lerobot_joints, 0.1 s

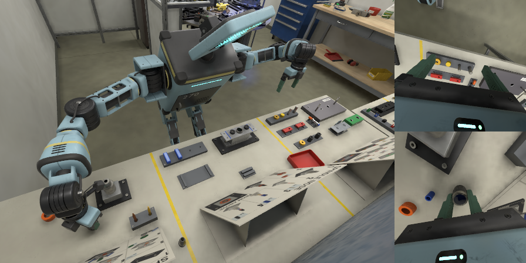R joints 128 67 -100 58 -86 90 -144, 525 -626 37, -1 0 -100, 71 71 0, 32. L joints 130 98 -70 128 109 -113 34, 300 454 161, 0 -1 -100, -1 100 -1, 110. Torso joints 359. Base. Camera 844 -456 734, -57 37 -73, 46 88 8
{"right_j1.pos": 128.2, "right_j2.pos": 67.1, "right_j3.pos": -99.6, "right_j4.pos": 57.9, "right_j5.pos": -85.9, "right_j6.pos": 89.9, "right_j7.pos": -144.5, "right_grip.pos": 29, "left_j1.pos": 130.1, "left_j2.pos": 98.2, "left_j3.pos": -70.0, "left_j4.pos": 128.1, "left_j5.pos": 108.6, "left_j6.pos": -113.2, "left_j7.pos": 34.4, "left_grip.pos": 100, "t1.pos": 359.3, "forward.pos": 0.0, "left.pos": 0.0, "turn_left.pos": 0.0}

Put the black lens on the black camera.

{"right_j1.pos": 132.7, "right_j2.pos": 67.2, "right_j3.pos": -97.9, "right_j4.pos": 59.9, "right_j5.pos": -87.4, "right_j6.pos": 95.7, "right_j7.pos": -148.1, "right_grip.pos": 0, "left_j1.pos": 130.1, "left_j2.pos": 98.2, "left_j3.pos": -70.0, "left_j4.pos": 128.1, "left_j5.pos": 108.6, "left_j6.pos": -113.2, "left_j7.pos": 34.4, "left_grip.pos": 100, "t1.pos": 359.4, "forward.pos": 0.0, "left.pos": -0.2, "turn_left.pos": 0.0}
